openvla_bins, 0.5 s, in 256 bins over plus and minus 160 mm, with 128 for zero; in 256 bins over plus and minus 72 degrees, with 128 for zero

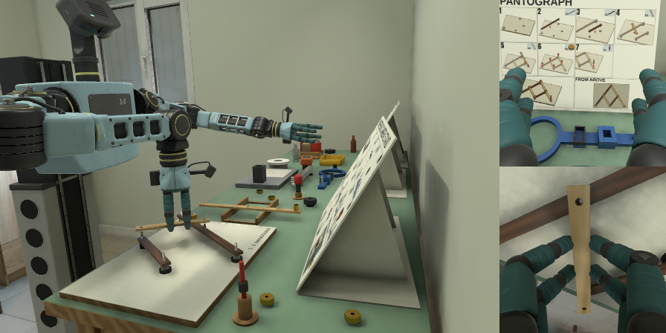R -160 127 814, 5 98 19, 19 18 -96, 12, tips 19 -15 130, 19 13 130, -19 14 130, -19 -14 130. L 246 -121 1340, 94 14 -32, -35 20 -92, 112, tips 19 66 131, 19 -66 131, -19 -66 131, -19 66 131. Base. Camera 326, -5 -98 -20

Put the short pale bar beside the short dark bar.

129 130 127 128 128 128 0 128 128 128 128 128 128 128 128 128 128 128 128 128 128 128 128 128 128 255 128 128 128 128 128 128 128 128 128 128 128 128 128 128 128
